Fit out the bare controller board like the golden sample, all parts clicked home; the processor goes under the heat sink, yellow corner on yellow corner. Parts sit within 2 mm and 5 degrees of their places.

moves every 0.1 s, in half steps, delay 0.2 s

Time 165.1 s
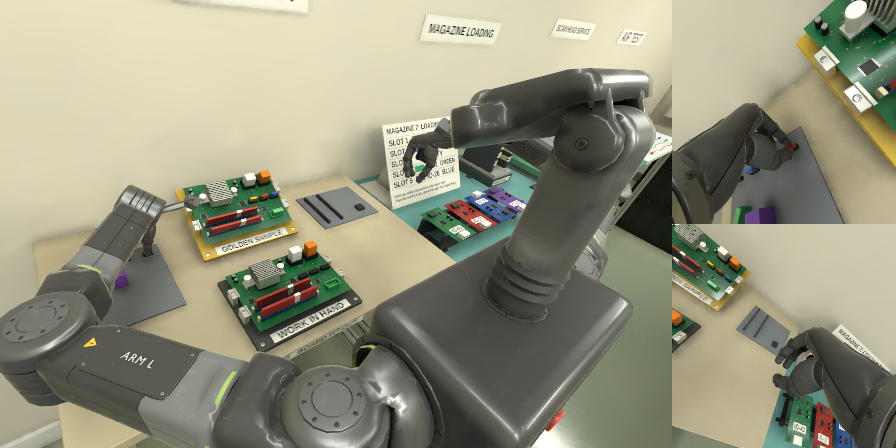C536 R568596446500600500439500579014t515532625i524561626m506562625r490541566l478539559e657573416 L413651409497600504562505422000t515463624i517448626m506456570r490460562l479461556e439598309

Lm500500497l500500498
L501494498
L501476498m500500497r500499498l500499498e497484500
L501454498
L508428496
L524416496m500499498r499499499l500499499
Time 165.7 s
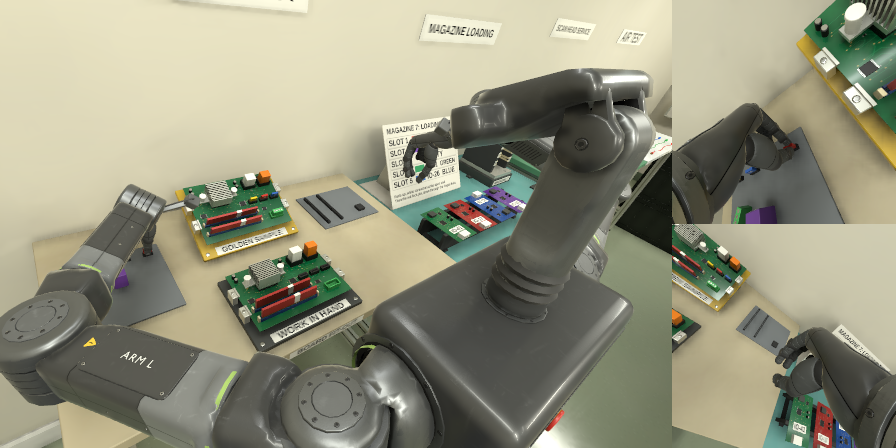C536 R568596446500600500439500579014t515532625i524561626m506562625r490541566l478539559e657573416 L413648409497600504562505422000t515464624i517448626m506456565r491460558l479460553e439596309

L559414496
L596424494500498500500
L627450493r500499499l500499499e499472504
L641472491498498499500
L650488493498498499500
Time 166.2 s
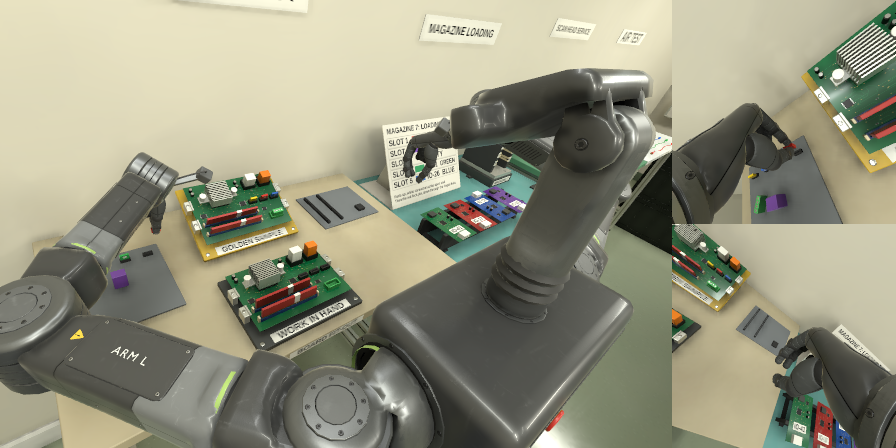C536 R568596446500600500439500579014t515532625i524561626m506562625r490541566l478539559e657573416 L426630408496600504563506423000t515464624i517448626m506455563r490459557l478459552e438589308

L650496493
L649500492500498500500
L650500490498496499500e526498564
L650498490e536496577
L646498492e542496579
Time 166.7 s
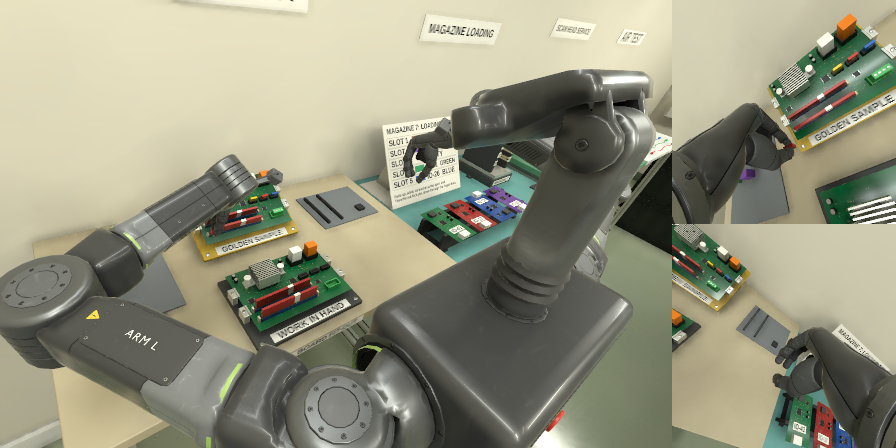C536 R568596446500600500439500579014t515532625i524561626m506562625r490541566l478539559e657573416 L462628407496600504564506424000t515464624i517448626m506455563r490458556l478458551e442588318

L643502493500498500500e551502583
L636504492e559504584
L623512492e561510578
L607518493e557498567
L582530493e545490550
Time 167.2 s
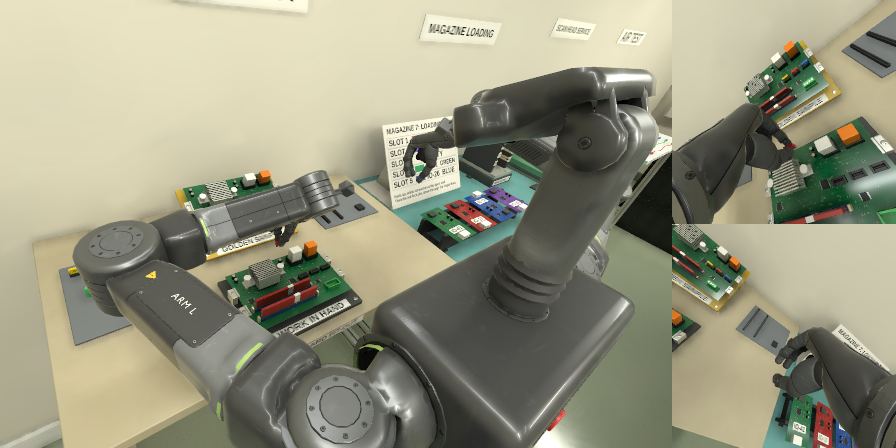C536 R568596446500600500439500579014t515532625i524561626m506562625r490541566l478539559e657573416 L497629405496600504566506425000t515464624i517448626m506455563r490458556l478458551e454588338

L558538494e537498537
L531542496500498497500e521512519
L512536497e509518507
L502526497e506518502
L500514497
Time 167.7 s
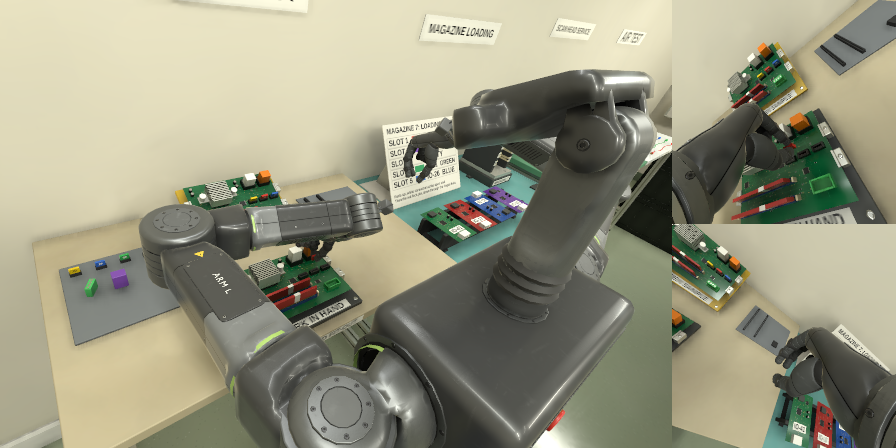C536 R568596446500600500439500579014t515532625i524561626m506562625r490541566l478539559e656573416 L513637405497600504567505426000t515464624i517448626m506455563r490458556l478458551e462589346

L500506497t502490497r500499499
L500504497
hold
L498498499
hold
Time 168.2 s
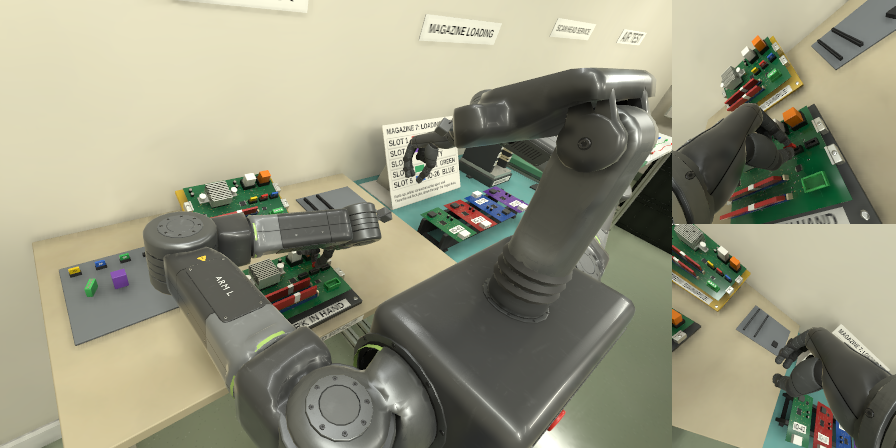C536 R568596446500600500439500579014t515532625i524561626m506562625r490541566l478539559e656573416 L513641405497600504567505426000t515464624i517448626m506455563r490457556l478458551e462591346

hold
hold
hold
L498498496
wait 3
L500502497502500501500
L500504497
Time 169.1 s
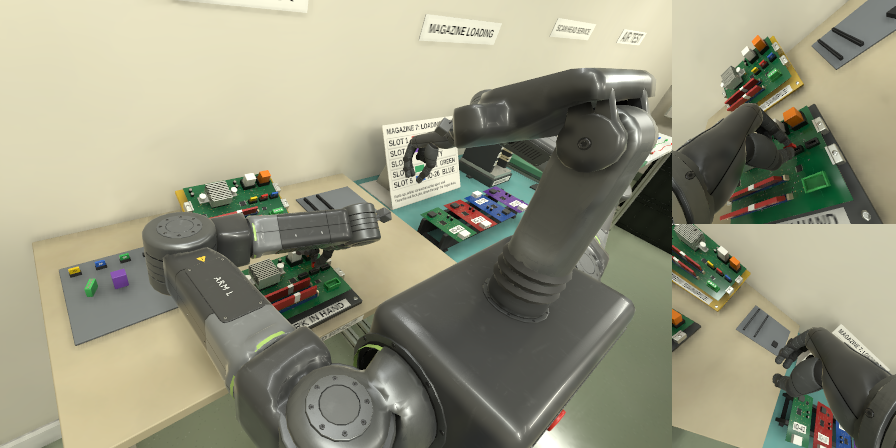C536 R568596446500600500439500579014t515532625i524561626m506562625r490541566l478539559e656573416 L513641405497600504567505426000t515464624i517448626m506455563r490457556l478458551e462591345

L500506497
L500506497
L500508497
L498508499
L498508499
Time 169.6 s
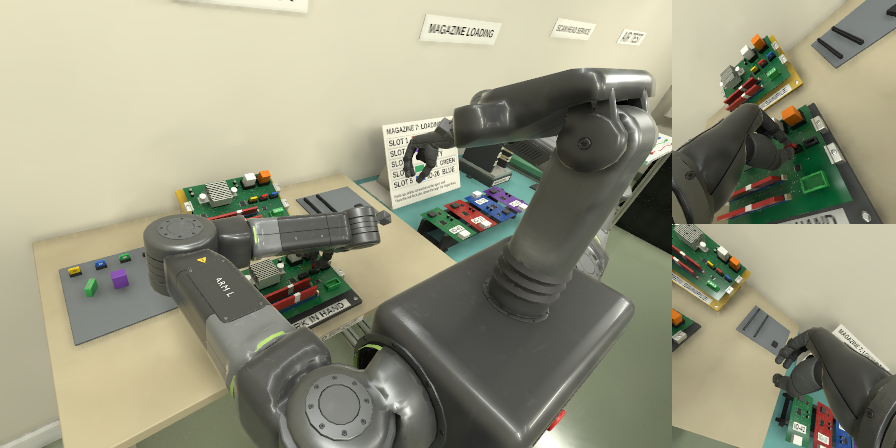C536 R568596446500600500439500579014t515532625i524561626m506562625r490541566l478539559e656573416 L513642405496600505567506426000t515464624i517448626m506455563r490457556l478458551e462592345

L500508497
hold
hold
hold
Lt503483494i503516494m500500501r500500501l500501501
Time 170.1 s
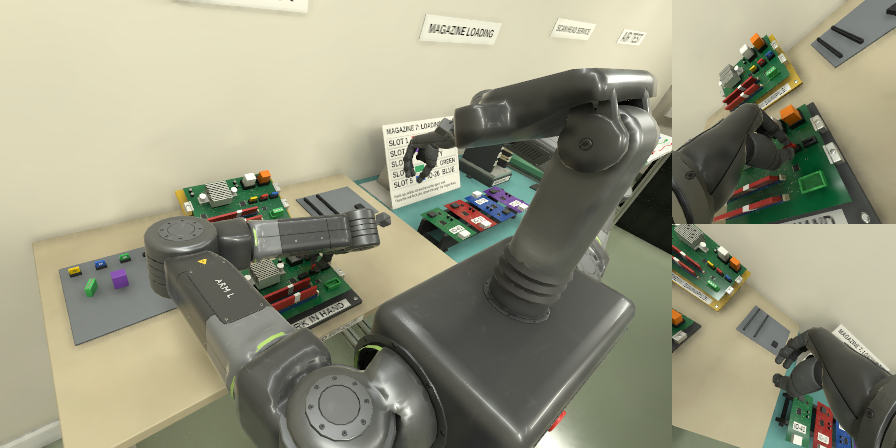C536 R568596446500600500439500579014t515532625i524561626m506562625r490541566l478539559e657573416 L513643405496600505567506426000t515463624i517448626m506455563r490457556l478458551e462593345

L500506497t504475490i504524489
L501510496t504474489i504526487
L501514496i501527486
L501518496i503526487m500500499r499500499l501499499
L499520494
